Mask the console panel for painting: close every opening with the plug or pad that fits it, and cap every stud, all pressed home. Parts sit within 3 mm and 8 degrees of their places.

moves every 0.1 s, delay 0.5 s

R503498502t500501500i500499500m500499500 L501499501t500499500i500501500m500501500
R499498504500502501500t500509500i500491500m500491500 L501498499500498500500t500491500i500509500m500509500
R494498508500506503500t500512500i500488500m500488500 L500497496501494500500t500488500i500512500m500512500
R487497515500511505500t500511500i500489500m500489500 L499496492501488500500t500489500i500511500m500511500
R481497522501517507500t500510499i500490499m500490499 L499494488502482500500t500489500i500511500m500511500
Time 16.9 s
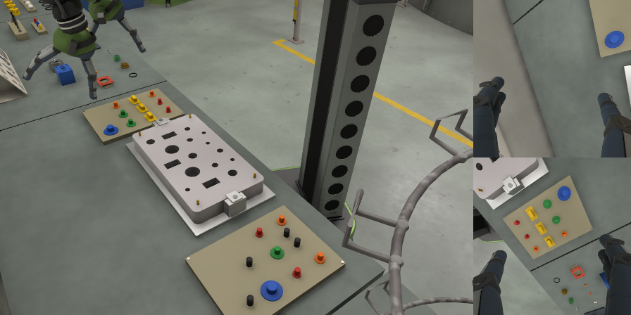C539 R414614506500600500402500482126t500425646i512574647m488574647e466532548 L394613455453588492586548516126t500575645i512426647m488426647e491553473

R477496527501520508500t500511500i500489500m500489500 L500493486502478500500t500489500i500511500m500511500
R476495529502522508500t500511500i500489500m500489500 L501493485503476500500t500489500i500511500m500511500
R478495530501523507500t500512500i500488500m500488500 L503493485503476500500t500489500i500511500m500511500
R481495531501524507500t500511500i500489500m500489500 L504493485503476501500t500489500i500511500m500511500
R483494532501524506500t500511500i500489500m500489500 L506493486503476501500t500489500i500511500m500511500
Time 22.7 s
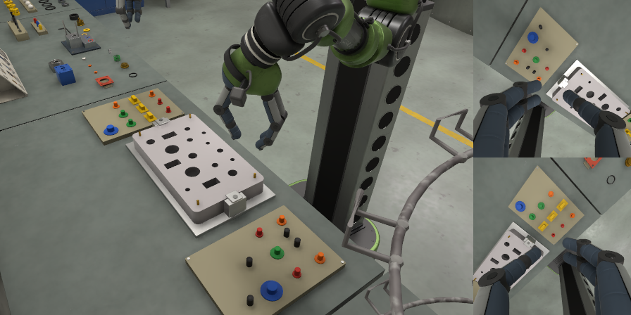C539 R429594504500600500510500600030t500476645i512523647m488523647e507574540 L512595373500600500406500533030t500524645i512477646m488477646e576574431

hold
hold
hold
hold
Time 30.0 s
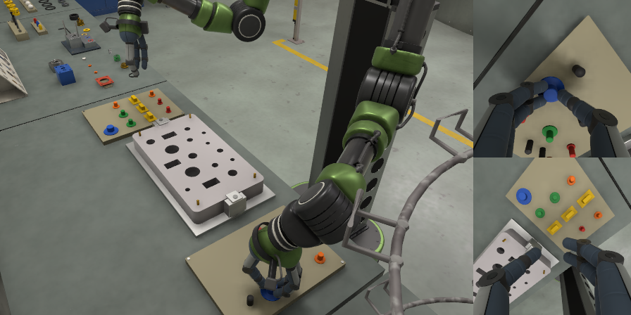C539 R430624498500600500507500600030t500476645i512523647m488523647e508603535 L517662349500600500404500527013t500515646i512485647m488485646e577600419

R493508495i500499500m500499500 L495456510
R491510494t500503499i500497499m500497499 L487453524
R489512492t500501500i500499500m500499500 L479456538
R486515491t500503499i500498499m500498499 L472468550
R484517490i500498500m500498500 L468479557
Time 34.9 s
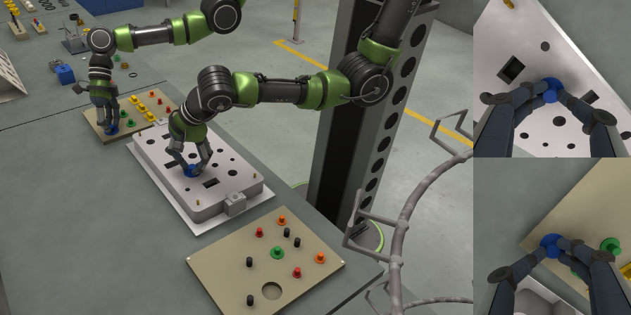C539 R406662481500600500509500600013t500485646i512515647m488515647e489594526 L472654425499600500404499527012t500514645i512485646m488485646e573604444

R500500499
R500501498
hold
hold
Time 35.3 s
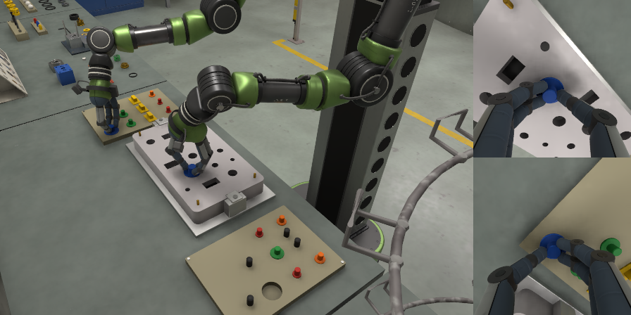C539 R406662481500600500509500600012t500485646i512515647m488514647e488594526 L472654425499600500404499527012t500514645i512485646m488485646e572604444

R500500498
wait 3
R500495499 L502506499t500499500i500502500m500502500
R500490499 L502500500t500499500i500501500m500501500
R500481499 L501498500t500501500i500499500m500499500
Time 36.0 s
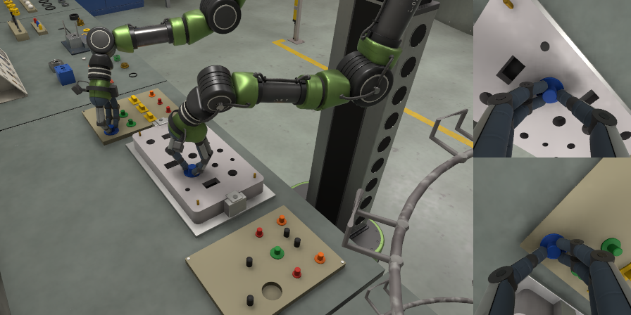C539 R406662481500600500509500600012t500485646i512515647m488514647e488594526 L472654425499600500404499527012t500514645i512485646m488485646e572604444

R502474499 L501497500t500503500i500497500m500497500
R507465497 L502491500t500504500i500496500m500496500
R513461494 L503483499500500500500t500504500
R521462488 L510477492
R529467483 L518475482t500500501i500502500m500503500
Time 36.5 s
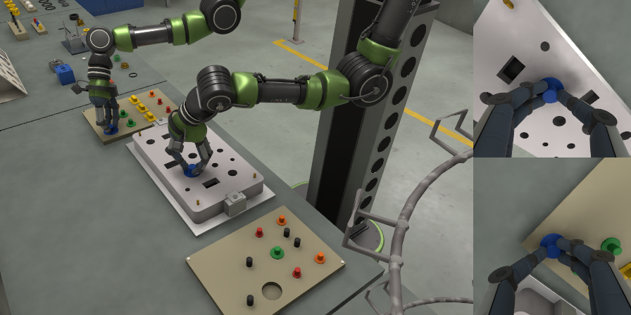C539 R406661481500600500509500600012t500485646i512515647m488514647e489594526 L472653425500600500404500527013t500514645i512485646m488484646e572604444

R535475477 L529481469t500498500i500502500m500501500
R540483474 L537488460t500499500i500502500m500502500
R542489473 L543496454t500497499
R543494473 L545499452t500497499i500502500m500502500
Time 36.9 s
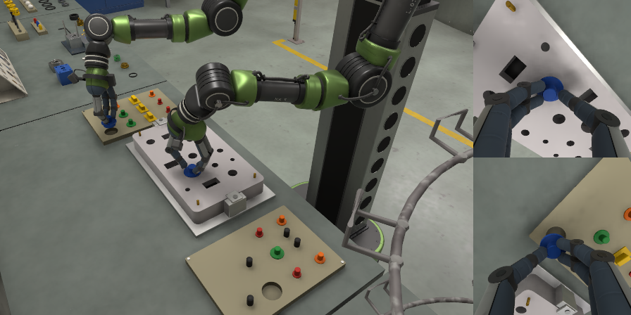C539 R407651479500600500509500600012t500485646i512515647m488514647e491595526 L472651425500600500404500527020t500518645i512481646m488481646e573604444

R543497473 L546500452t500499500i500501500m500500501
R543499473 L545500452t500498500i500502500m500501500
R543500473 L545500452t500502501i500500501
R543500474 L545499452m500501500
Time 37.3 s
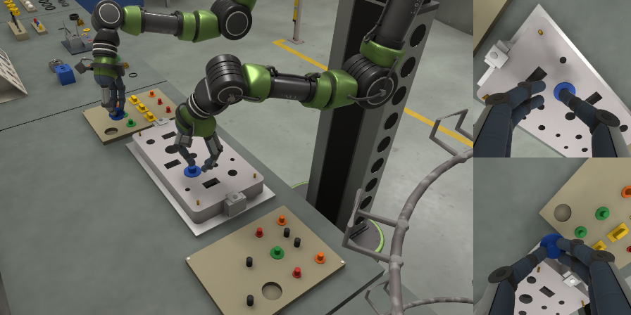C539 R419641471500600500509500600012t500485646i512515647m488514647e500599525 L482644415500600500404500527018t500518645i512483646m488482646e578605443

R543500474 L545499452i500499500
R542500475 L545500453
R538499476 L542503456
R533500480 L538506460
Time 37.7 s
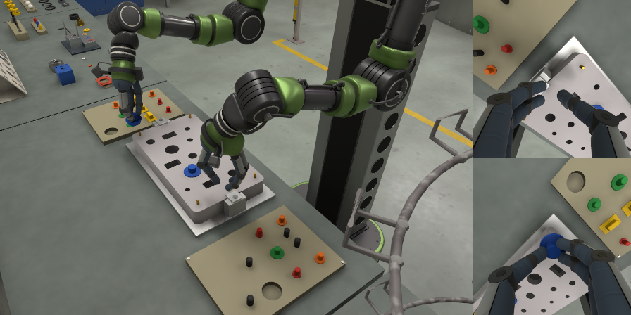C539 R434640462500600500509500600012t500485646i512515647m488514647e508602525 L497644398500600500404500527015t500515645i512484646m488483646e584606442

R526499484 L529512470
R520500488 L519515481
R512500493 L510513491
hold
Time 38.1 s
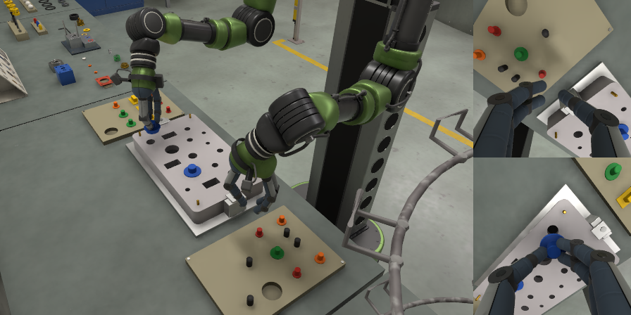C539 R446640454500600500509500600012t500485646i512515647m488514647e513603525 L510644384500600500404499527017t500517646i512484647m488483647e585606440

R502499501
hold
hold
hold
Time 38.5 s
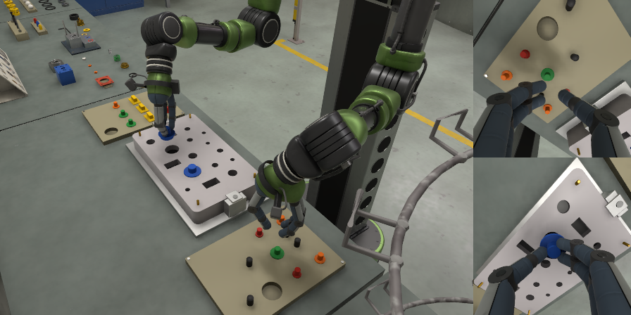C539 R456640447500600500509500600012t500485646i512515647m488514647e517604525 L521648371500600500404500527017t500517646i512483646m488484647e586606437

hold
hold
L500499502
R500499502
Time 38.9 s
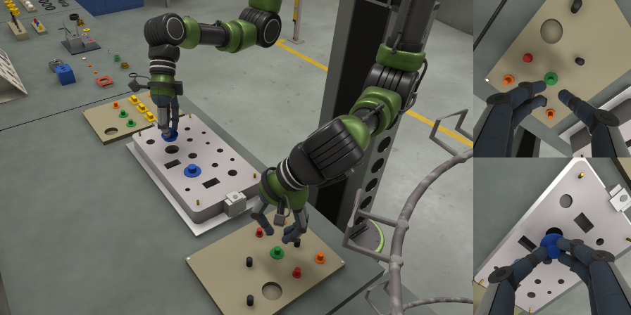C539 R457640447500600500509500600012t500485646i512515647m488514647e517604525 L521649371500600500404500527017t500517646i512483646m488484647e586606437

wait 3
R501505502 L500507501
R501512502 L500516501
R501518502 L500524501
R501519501 L501526501
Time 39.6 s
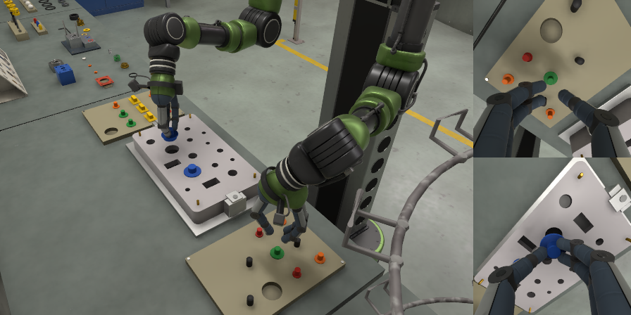C539 R457640447500600500509500600012t500485646i512515647m488514647e517604525 L521649371500600500404500527017t500517646i512483646m488484647e586606437

R501517501 L501524501
R501514501 L501520501
R501511501 L500514500
R501509501 L500508500t500496500i500504500m500504500
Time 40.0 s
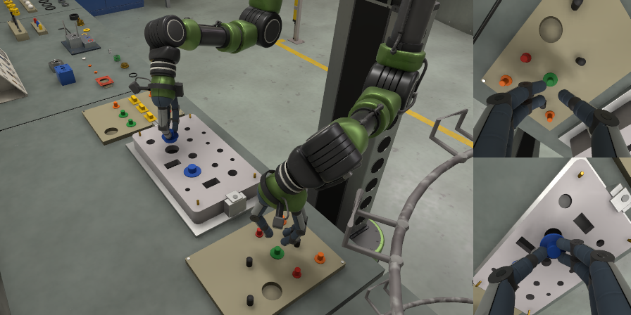C539 R457643447500600500509500600012t500485646i512515647m488514647e518604526 L521654371500600500404500527017t500517646i512483646m488484647e587606437

R501509501 L500504500t500495500i500505500m500505500
R501509501 Lt500495500m500505500
R501511501 Lt500495500i500505500m500505500
R501513502 Lt500495500i500505500m500505500
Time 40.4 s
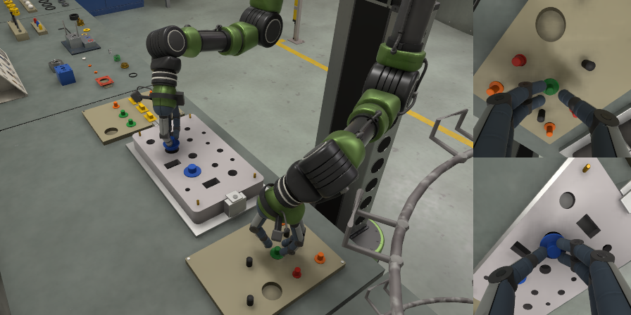C539 R457649447500600500509500600012t500485646i512515647m488514647e519605526 L521661371500600500404500527017t500517646i512483646m488484647e587606438

R501514502 Lt500497500i500505500m500505500
R501515502 Lt500498499i500501499m500501499
Lt500496498i500502499m500502499
R501514503
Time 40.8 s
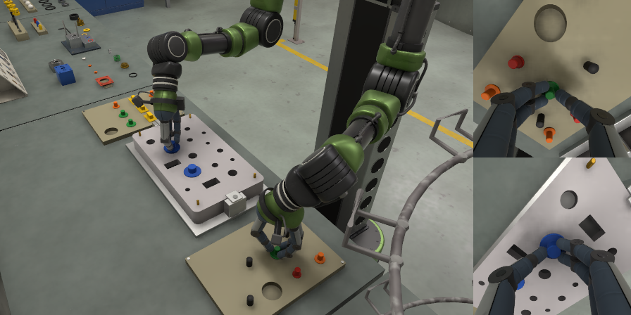C539 R457652447500600500509500600012t500485646i512515647m488514647e519605527 L521663371500600500404500527008t500512646i512488647m488488647e587606438

L499500500t500495498i500504499m500504499
R501513503
hold
hold
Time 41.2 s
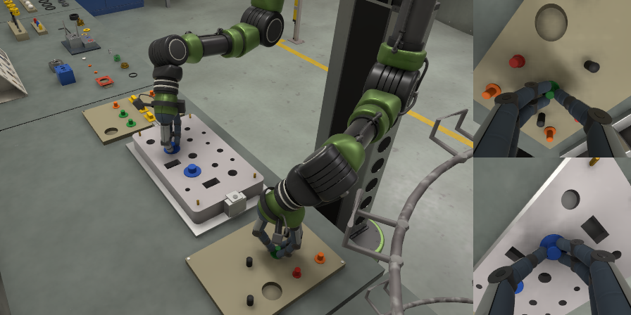C539 R457653447499600499509501600012t500486646i512515647m488514647e519604527 L521662371500600500404500527004t500511646i512490647m488490647e587606438

hold
hold
L498500500
hold
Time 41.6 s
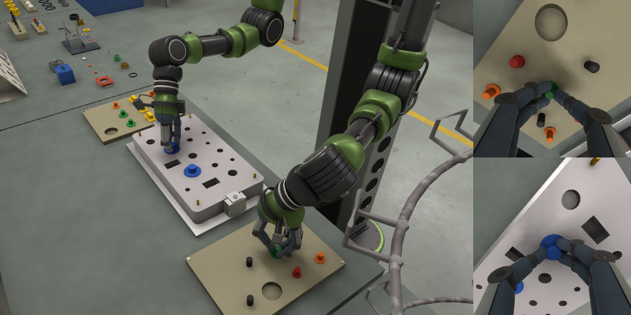C539 R457653447499600499509501600012t500486645i512515647m488515646e519605527 L521662371500600500404500527003t500510645i512490647m488490647e587606438

hold
hold
R501506502t500503499i500497499m500497499 L499495500
R501500502t500501500i500499500m500499500 L499488500
R501498502t500499500i500501500m500501500 L499479501
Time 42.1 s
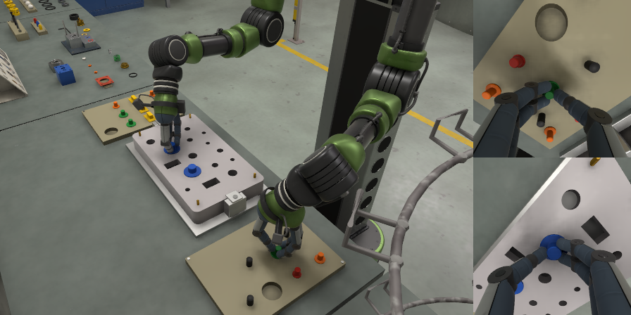C539 R457653447499600499509501600012t500486645i512515647m488515646e519605527 L521662371500600500404500527003t500510645i512490647m488490647e586606437

R501496502t500498500i500502500m500502500 L499471503
R501490502t500496500i500504500m500504500 L498463510
R500482503500501500500t500496500i500505500m500504500 L495459517
R495477513500506500500t500495500m500504500 L490462527
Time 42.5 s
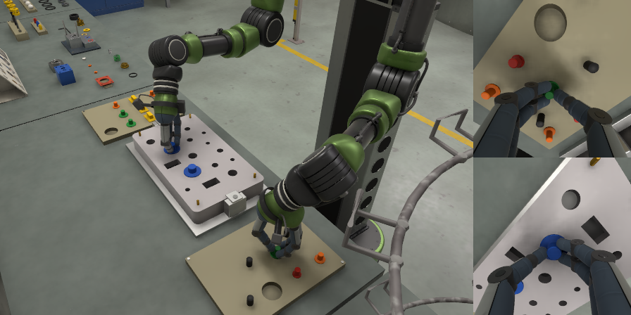C539 R457653447500600499509501600012t500486645i512515646m488514646e519605527 L521662371500600500404500527003t500510645i512490647m488490647e586606437

R489476525500512500500t500499500i500501500m500501500 L484468536
R482483539500518500500i500499500m500499500 L481478543
R478490547500522500500t500501500 L479485548
R476496551500523500500 L479492549
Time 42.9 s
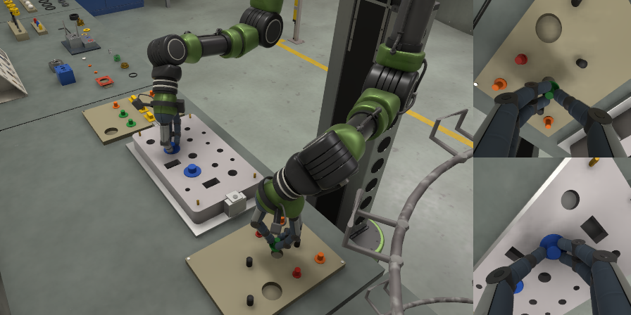C539 R457652447500600500509500600018t500482646i512517647m488517647e519605527 L520652372500600500404500527003t500510645i512490647m488490647e587606438

R475498553501524500500 L478496550
R475499553501524500500 L479499550
R475500552501524500500 L478499550
R475500552501524501500 L479500550
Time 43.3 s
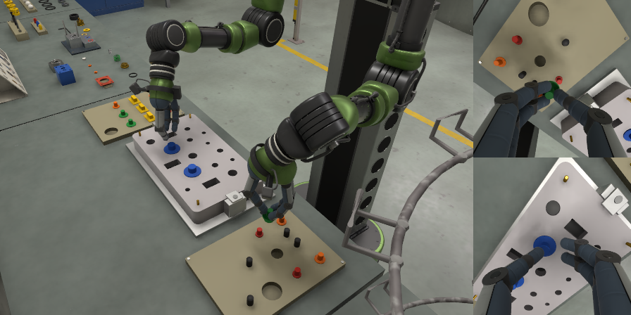C539 R454645454500600500520500598022t500480646i512520647m488519647e520605529 L516642382500600500404500527003t500510645i512490647m488490647e588606441

R476500552500524501500 L479499548
R476502552500523501500 L481500545
R478506549501522500500 L483500540
R482512538501519500500 L487500532
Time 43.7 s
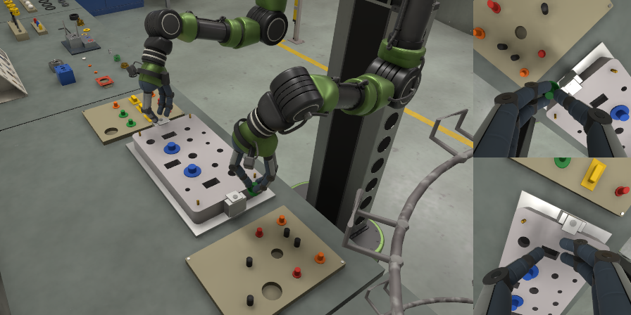C539 R446644471501600500546500589021t500480646i512519647m488518647e523606535 L508640399500600500404501527003t500510645i512490647m488490647e590607446

R488516526501515500500 L490500524
R494513513501509501500 L494500514
R498507506 L498499507
hold
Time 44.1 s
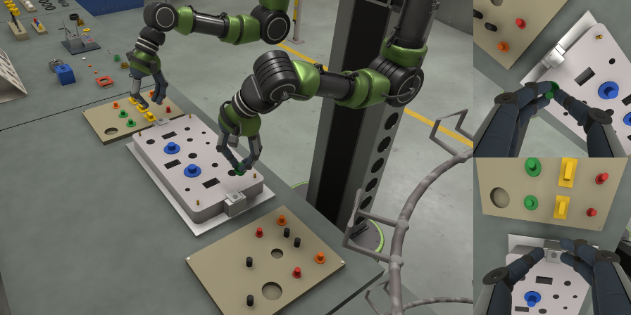C539 R436645491500600499571501570021t500480646i512519647m488518647e526607539 L500640417501600500404501527003t500510645i512490647m488490647e592607449

hold
hold
hold
R501500500
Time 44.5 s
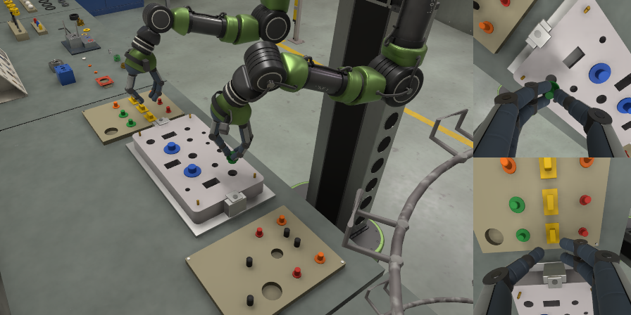C539 R432649500500600500582500558021t500480646i512519647m488518647e527607539 L497641425500600500404500527003t500510645i512490647m488490647e592607449

hold
R502500499 L502500500
hold
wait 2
R501508501500501500500 L501506499
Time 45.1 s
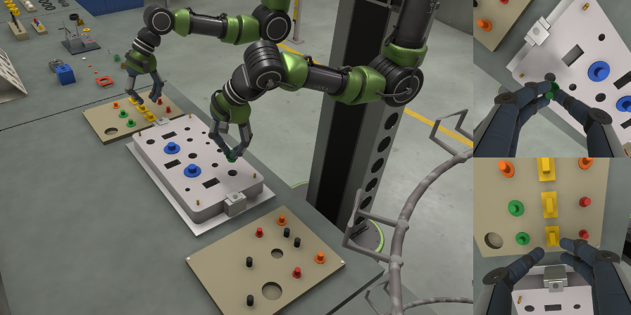C539 R432650500500600500582500557021t500480646i512519647m488518647e527607539 L497640425500600500404500527003t500510645i512490647m488490647e592607449

R501516501 L501512499500500499500
R501524501 L501518499
R500526500 L501520500499500498500
R500524500 L501518500
R501520501 L501515500
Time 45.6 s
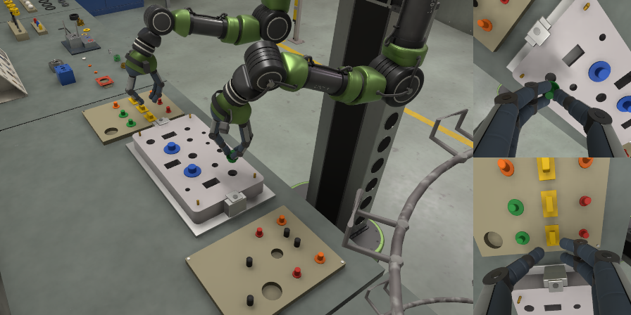C539 R432650499500600500582500557021t500480646i512519647m488518647e527607539 L497641425500600500404500527003t500510645i512490647m488490647e592607449

R501514501 L501511500
R501509501t500504500i500496500m500496500 L501509501
R501504500t500505500i500495500m500495500 L501508500
Rt500505500i500495500m500495500 L501509500
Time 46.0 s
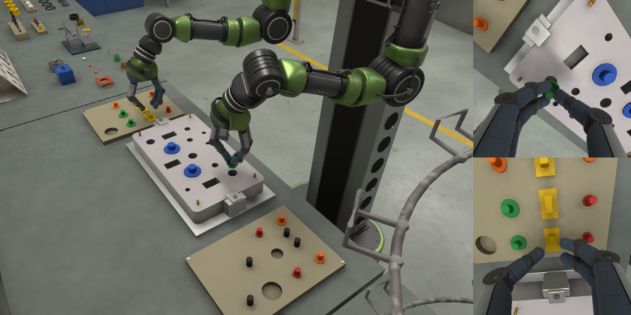C539 R432657499500600500582500557021t500480646i512519647m488518647e527607540 L497647424502600500404502527003t500510645i512490647m488490647e593607449

Rt500505500i500495500m500495500 L501511500
Rt500505500i500495500m500495500 L502514500
Rt500501500i500495500m500495500 L502515500
Rt500503499i500498499m500498499 L503516499
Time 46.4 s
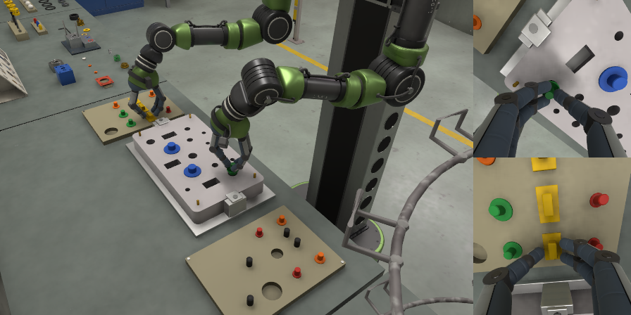C539 R432662500500600500582500557020t500481646i512518647m488518647e528607540 L497650424502600499404503527003t500510645i512490647m488490647e593607449

Rt500504498
L503512499
hold
Rm500497499
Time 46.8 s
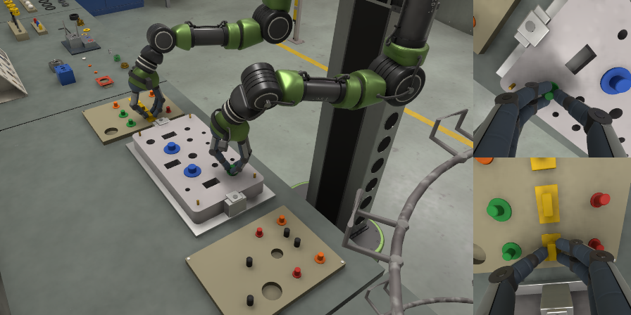C539 R432663500500600500582500557009t500486646i512513647m488513647e528607540 L497652424502600499404502527002t500509645i512491647m488491647e593607449

hold
hold
hold
hold
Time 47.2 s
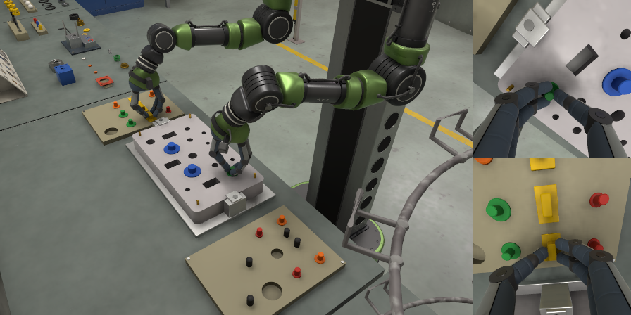C539 R432663500500600500582500557009t500487645i512513647m488513647e528607540 L497654424501600499404502527002t500510645i512491646m488491646e593607450

R499500498
hold
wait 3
R500492499t500505498i500495498m500495498 L502506499t500497500i500501500m500502500
R500482499500499500500t500506498 L502500500t500501500i500498500m500499500
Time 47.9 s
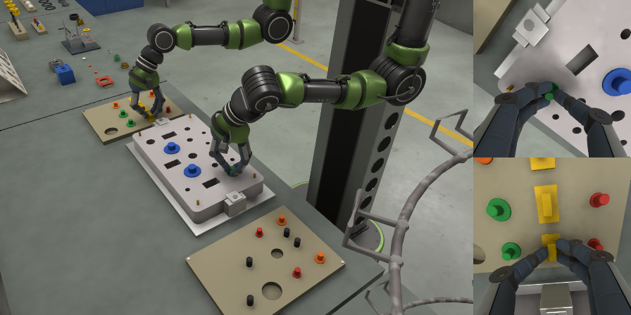C539 R432663500500600500582500557009t500487645i512513647m488513647e527607539 L497654424501600499404502527002t500510645i512491646m488491646e593607450

R502469496500494500500i500494498m500494498 L502499500t500505500i500494500m500495500
R505459493500488500500 L502498500t500506500i500493500m500494500
R512456484500482500500 L502495500t500506500i500493501m500493501
R519458474500479500500 L502491500t500503500i500496501m500495501
R525468464500477499500 L501487500i500499500m500498500
